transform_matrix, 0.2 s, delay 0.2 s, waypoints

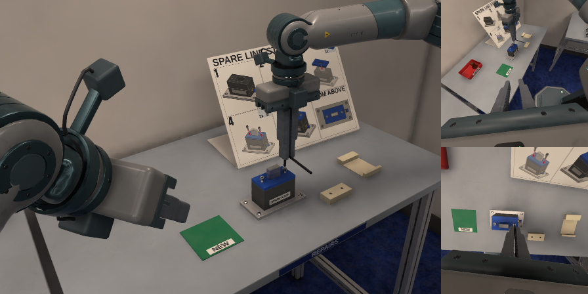R 523 -318 124, -1 0 -100, -40 -92 0, 4. L 437 105 279, 18 -68 -71, -97 -26 0, 24. Base. Camera 122 359 586, 57 -65 -49, -77 -64 -5
right matrix: 0.915 -0.402 -0.010 0.523 -0.402 -0.915 0.002 -0.318 -0.010 0.002 -1.000 0.124; gripper: 0.004
left matrix: 0.184 -0.966 0.181 0.437 -0.685 -0.258 -0.681 0.105 0.705 0.001 -0.710 0.279; gripper: 0.024
base: 0.000 0.000 0.000

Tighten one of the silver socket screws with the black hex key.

right matrix: 0.781 0.624 -0.007 0.524 0.624 -0.781 -0.006 -0.324 -0.009 0.000 -1.000 0.124; gripper: 0.000
left matrix: 0.175 -0.968 0.182 0.436 -0.687 -0.252 -0.681 0.106 0.705 -0.006 -0.709 0.278
